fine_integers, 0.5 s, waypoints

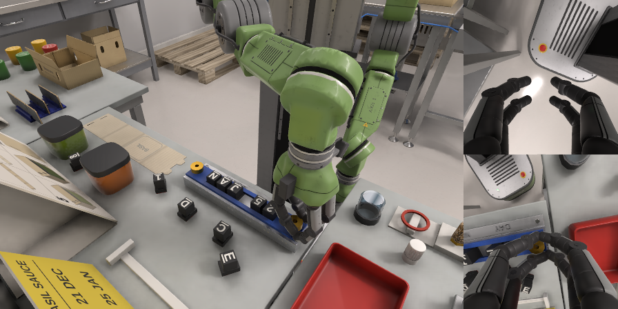R 468 129 899, -1 1 -100, 42 91 0, 0, tips 18 -6 145, 18 3 143, -18 13 148, -18 5 141. L 127 195 577, 0 0 -100, -93 -36 0, 30, tips 18 23 147, 18 -23 146, -18 -23 146, -18 23 146. Base. Camera 802 169 1317, -70 -34 -64, -41 91 -3
46846,12945,89941,-6729,-30572,-46,0,1847,-580,14452,1842,315,14258,-1842,1344,14761,-1842,503,14069,12746,19529,57675,25932,-17697,9,3036,1845,2312,14655,1842,-2325,14644,-1842,-2324,14644,-1842,2329,14646,0,0,0

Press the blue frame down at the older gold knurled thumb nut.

46261,12584,89420,-13464,-28170,142,0,1832,-455,14703,1842,553,14681,-1842,565,14698,-1842,-431,14650,12688,19523,57690,25944,-17703,12,3014,1845,2343,14686,1842,-2311,14711,-1842,-2311,14711,-1842,2312,14711,14,13,-4
